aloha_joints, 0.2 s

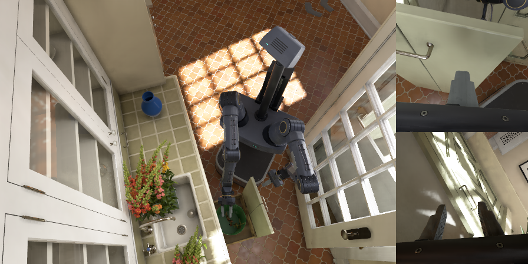R joints -22 117 -24 54 1 -54 -150, 616 93 633, 83 45 -32, -31 86 41, 46. L joints 30 75 -23 126 -54 -65 -30, 322 226 710, 56 -43 -71, -60 -80 0, 0. Torso joints 556. Camera 869 100 2443, -35 -25 -90, -50 87 -4
[0.528, 1.301, -0.401, 2.192, -0.948, -1.127, -0.530, 0.00, -0.391, 2.043, -0.412, 0.947, 0.026, -0.939, -2.627, 0.42, 0.556]

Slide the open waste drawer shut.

[0.525, 1.300, -0.398, 2.192, -0.945, -1.125, -0.528, 0.00, -0.429, 1.950, -0.349, 1.102, 0.106, -0.989, -2.615, 0.42, 0.556]
